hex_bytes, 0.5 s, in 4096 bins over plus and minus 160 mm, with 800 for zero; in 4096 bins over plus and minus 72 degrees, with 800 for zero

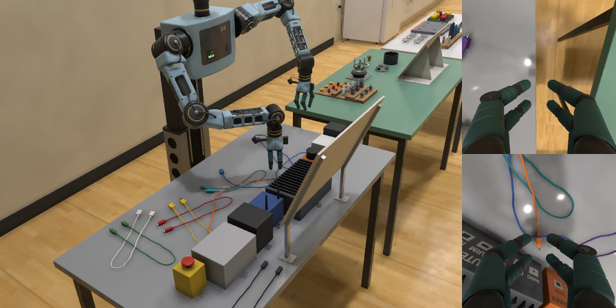R 126 972 1626, 0 100 0, 3 0 100, 22, tips 19 -19 131, 19 19 131, -19 19 131, -19 -19 131. L 308 930 2096, 0 100 0, 60 0 80, 24, tips 19 20 131, 19 -20 131, -19 -21 131, -19 21 131. Base. Camera 1051, -3 49 87, 100 6 0

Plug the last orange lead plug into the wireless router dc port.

6E57DF91B80A6A689AC878017F37FE80080D7FD80080E7FF8008008008007FC7FE800800800C7F800800800800800800800800800800800800800800800
